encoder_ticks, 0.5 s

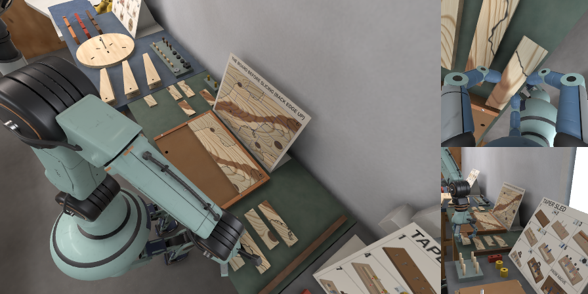R joints 49 5 121 16 46 113, 251 -279 18, 5 1 -100, -99 -12 -5, 43, tips 0 -32 132, 24 16 132, -24 16 131. Torso joints 139. Base. Camera 208 -352 693, 23 49 -84, 90 -44 0
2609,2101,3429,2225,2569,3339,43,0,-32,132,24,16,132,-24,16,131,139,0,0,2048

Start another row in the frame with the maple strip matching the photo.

2611,2085,3421,2218,2593,3346,28,0,-26,130,22,12,130,-22,12,130,139,0,0,2048
